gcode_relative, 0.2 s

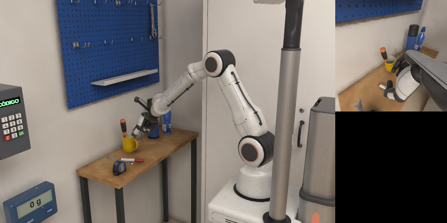R 788 -158 162, 49 32 -81, 50 -87 -4, 17, tips 24 39 155, 24 94 156, 9 62 106, -14 57 94, -30 56 85. Camera -260 1112 762, 52 -81 -28, -84 -54 -2

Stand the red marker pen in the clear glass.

G91 G1 X-10.2 Y15.8 Z-10.5 A-3.4 B6.6 C-2.1 S16.9
